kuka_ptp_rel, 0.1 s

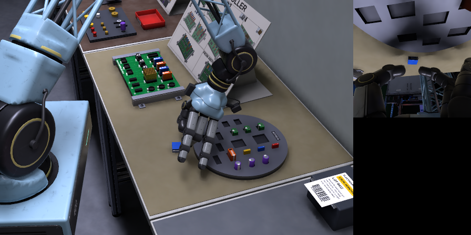R joints -57 47 -23 113 34 58 94, 394 347 44, -49 -10 -86, 10 -99 5, 29, tips 0 -27 158, 30 125 157, 0 25 160, -30 125 156. Torso joints 580. Camera 346 -684 919, 2 79 -62, 100 -3 0

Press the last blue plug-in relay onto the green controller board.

PTP_REL {A1 0.20, A2 0.25, A3 0.07, A4 -0.02, A5 0.07, A6 -0.19, A7 -0.23}
GRIP(29.7)
